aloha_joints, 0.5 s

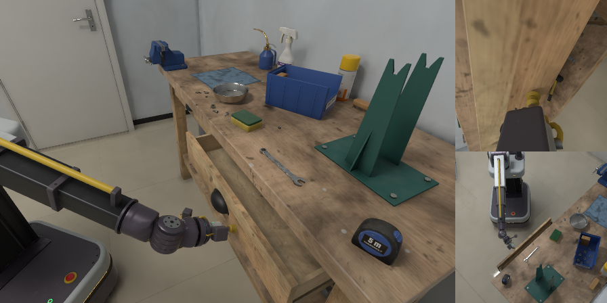R joints -3 74 134 130 72 -40 -27, 889 159 746, 65 65 -40, 11 -60 -79, 40. Torso joints 530. Camera 1000 -251 1302, -26 77 -58, 95 32 1
[-0.048, 1.289, 0.134, 0.130, 1.259, -0.702, -0.476, 1.00, 0.530]

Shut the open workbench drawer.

[-0.128, 1.307, 0.169, 0.165, 1.272, -0.632, -0.444, 1.00, 0.530]
